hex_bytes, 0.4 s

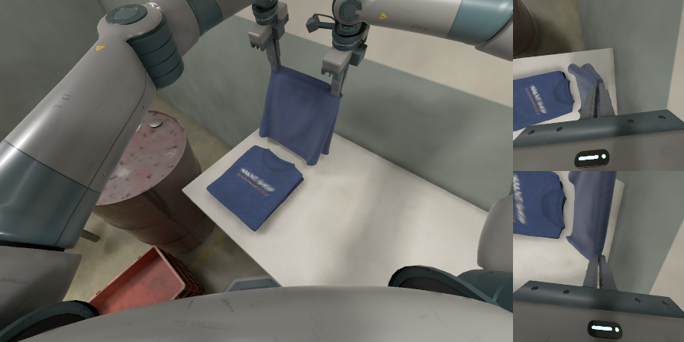R 249 349 548, 25 93 28, 60 -38 71, 5. L 68 349 698, 24 93 29, 60 -37 71, 7. Base. Head -5 55. Camera 1560, 0 82 57, 100 0 0

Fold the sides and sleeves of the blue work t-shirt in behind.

82E6758407CC8027FAFFF8286718367BE8087F3F5E800800800800800
